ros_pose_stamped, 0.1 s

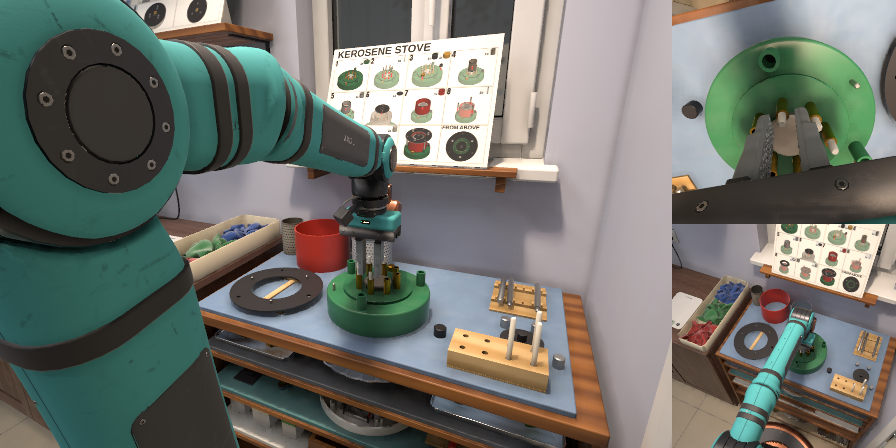R 491 124 128, 0 0 -100, -24 97 0, 22. Camera -87 -268 449, 73 61 -31, 63 -78 -3
pose: {position: {x: 0.4911, y: 0.1241, z: 0.1283}, orientation: {x: -0.119, y: 0.993, z: 0.002, w: 0.003}}
gripper: {position: 0.0217}

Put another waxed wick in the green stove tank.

pose: {position: {x: 0.4905, y: 0.1055, z: 0.1552}, orientation: {x: -0.119, y: 0.993, z: 0.002, w: 0.003}}
